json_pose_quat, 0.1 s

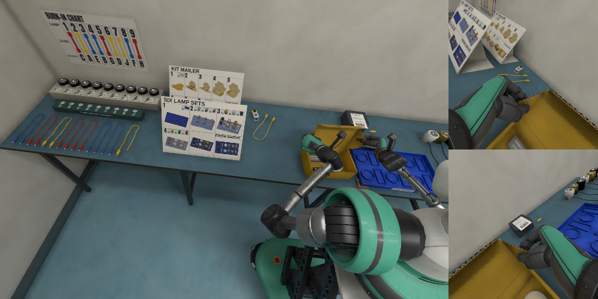R 556 -113 976, 66 52 -55, 60 -80 -5, 0, tips 17 40 124, 21 53 125, 8 52 125, -12 50 121, -27 48 109. L 537 127 976, 74 -38 -55, -43 -90 3, 0, tips 16 -39 123, 21 -52 126, 5 -51 123, -12 -49 121, -27 -49 109. Base. Camera -142 527 1746, 58 2 -82, 10 -99 5
{"right": {"position": [0.556, -0.113, 0.976], "rotation": [0.168, -0.839, -0.266, -0.444], "gripper": 0.000, "thumb": [0.017, 0.040, 0.124], "index": [0.021, 0.053, 0.125], "middle": [0.008, 0.052, 0.125], "ring": [-0.012, 0.050, 0.121], "little": [-0.027, 0.048, 0.109]}, "left": {"position": [0.537, 0.127, 0.976], "rotation": [0.119, 0.861, -0.188, 0.457], "gripper": 0.000, "thumb": [0.016, -0.039, 0.123], "index": [0.021, -0.052, 0.126], "middle": [0.005, -0.051, 0.123], "ring": [-0.012, -0.049, 0.121], "little": [-0.027, -0.049, 0.109]}, "base": [0.000, 0.000, 0.000]}

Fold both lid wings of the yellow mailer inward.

{"right": {"position": [0.555, -0.108, 0.973], "rotation": [0.166, -0.839, -0.266, -0.445], "thumb": [0.017, 0.069, 0.110], "index": [0.020, 0.041, 0.119], "middle": [0.005, 0.039, 0.118], "ring": [-0.012, 0.049, 0.120], "little": [-0.027, 0.049, 0.109]}, "left": {"position": [0.536, 0.124, 0.975], "rotation": [0.119, 0.862, -0.186, 0.457], "thumb": [0.017, -0.064, 0.112], "index": [0.019, -0.034, 0.117], "middle": [0.005, -0.047, 0.121], "ring": [-0.012, -0.047, 0.120]}}
